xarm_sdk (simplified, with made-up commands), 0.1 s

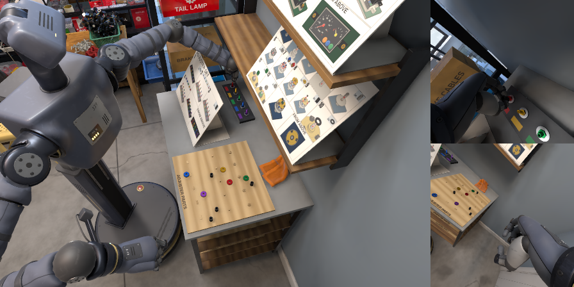R 441 -300 352, 0 0 -100, 76 64 0, 11, tips 17 28 107, 17 66 108, 6 43 74, -10 40 66, -21 39 60. L 395 725 92, 0 1 -100, 26 -97 -1, 6, tips 14 -37 124, 23 -58 125, 6 -58 125, -10 -43 56, -22 -41 52. Base. Camera 662 -400 1082, -19 55 -81, 95 31 -1
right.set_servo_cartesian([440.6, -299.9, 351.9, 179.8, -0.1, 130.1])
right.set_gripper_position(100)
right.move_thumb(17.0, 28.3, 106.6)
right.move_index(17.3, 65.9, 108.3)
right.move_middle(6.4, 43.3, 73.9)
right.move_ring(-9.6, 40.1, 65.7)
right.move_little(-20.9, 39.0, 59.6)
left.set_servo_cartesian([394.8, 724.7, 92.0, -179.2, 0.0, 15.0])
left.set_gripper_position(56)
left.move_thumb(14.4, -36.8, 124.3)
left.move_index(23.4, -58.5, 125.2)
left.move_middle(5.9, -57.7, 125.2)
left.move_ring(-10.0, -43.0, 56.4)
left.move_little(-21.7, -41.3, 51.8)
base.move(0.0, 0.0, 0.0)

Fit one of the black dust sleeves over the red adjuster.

right.set_servo_cartesian([441.2, -300.3, 351.7, 179.8, -0.1, 130.1])
right.set_gripper_position(103)
right.move_thumb(17.0, 28.4, 106.6)
right.move_index(17.1, 65.8, 108.2)
right.move_middle(6.4, 43.4, 73.1)
right.move_ring(-9.6, 40.0, 65.7)
right.move_little(-21.3, 39.1, 58.9)
left.set_servo_cartesian([384.0, 740.2, 85.9, -179.8, 0.3, 18.0])
left.set_gripper_position(0)
left.move_thumb(15.4, -45.8, 122.3)
left.move_index(22.8, -55.3, 124.2)
left.move_middle(5.5, -53.3, 123.6)
left.move_ring(-10.1, -43.3, 56.2)
left.move_little(-21.6, -42.3, 50.8)
base.move(0.1, 0.0, 0.0)
